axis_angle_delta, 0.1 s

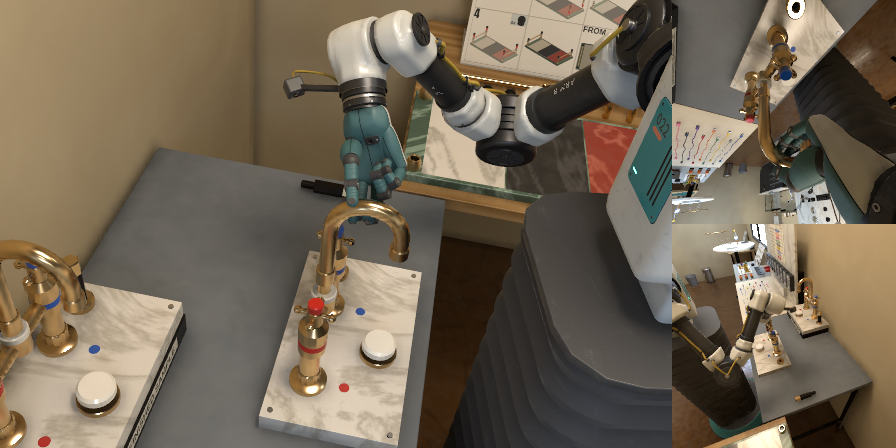R 367 -105 318, 15 98 -11, -43 -4 -90, 16, tips 13 30 124, 23 60 125, 5 62 125, -10 43 56, -22 42 51. Base. Camera 454 585 938, -7 -73 -69, -100 1 8

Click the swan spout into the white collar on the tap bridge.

position: -0.1 0.0 -0.1; gripper: 0.1; thumb: 0.5 3.6 -1.6; index: -0.3 -1.8 -0.8; middle: 0.0 -1.7 -0.8; ring: 0.0 -0.1 0.0; little: 0.0 0.0 0.0
base: 0.0 0.0 0.0
